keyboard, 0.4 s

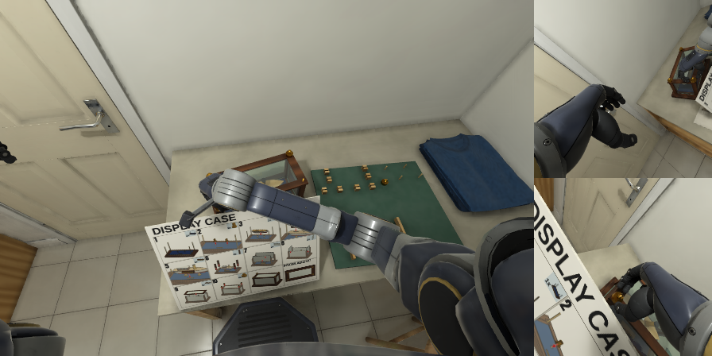R -140 594 303, 1 100 0, -63 1 78, 26, tips 12 27 124, 23 69 125, 6 67 125, -10 41 61, -22 40 56. L -456 317 210, 8 98 19, -36 21 -91, 66, tips 15 -6 125, 21 -87 125, 4 -87 125, -12 -88 122, -27 -89 109. Base. Head -9 56. Camera 1577, 0 83 55, 100 0 0

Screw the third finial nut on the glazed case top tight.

R> d2 s1 q44 x1 thumb 2 0 1 index 1 -3 0 ring 0 0 2 little 1 0 1
